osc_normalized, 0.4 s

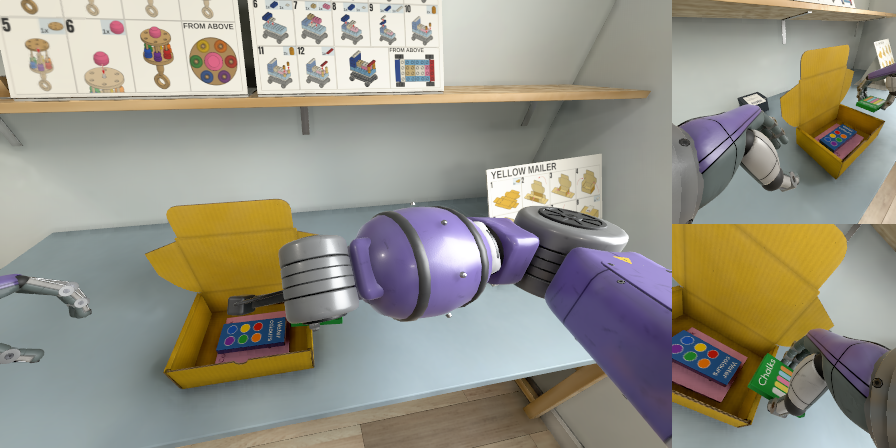R 442 5 117, 0 -1 -100, 100 -3 0, 53, tips 15 12 124, 21 80 125, 4 81 125, -13 81 122. L 407 376 163, -7 -50 -86, -95 29 -9, 47, tips 15 -16 124, 21 -77 125, 4 -78 125, -12 -79 122. Base. Head -6 36. Camera 194 -9 477, 81 -8 -58, -10 -99 0

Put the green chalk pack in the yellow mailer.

[0.012, 0.568, -0.005, 0.007, 0.006, 0.080, 0.20, 0.007, -0.001, 0.004, 0.000, 0.000, 0.000, 0.000, 0.000, 0.000, 0.000, 0.000, 0.000, 0.000, 0.000, 0.000, 0.000, 0.000, 0.000, 0.03, 0.000, 0.000, 0.000, 0.000, 0.000, 0.000, 0.000, 0.000, 0.000, 0.000, 0.000, 0.000, 0.000, 0.000, 0.000, 0.000, 0.000]
